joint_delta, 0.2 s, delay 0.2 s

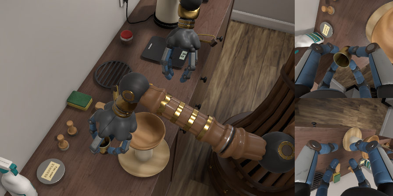R joints 65 76 -80 137 76 -75 64, 572 -135 1059, 34 43 -84, 92 3 38, 52, tips 0 -36 179, 36 0 179, 0 36 179, -36 0 179. L joints 17 79 -68 71 59 -88 78, 920 36 1054, 37 -9 -92, -81 -52 -28, 44, tips 0 31 178, 33 1 178, 0 -32 178, -30 0 178. Torso joints 305. Camera 996 584 1981, -24 -57 -79, -92 39 0

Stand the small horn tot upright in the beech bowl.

R500500500500500500500501t500500500i500500500m500501500r499500500 L530507503631551410563485t500494497i491500497m500510496r513500494
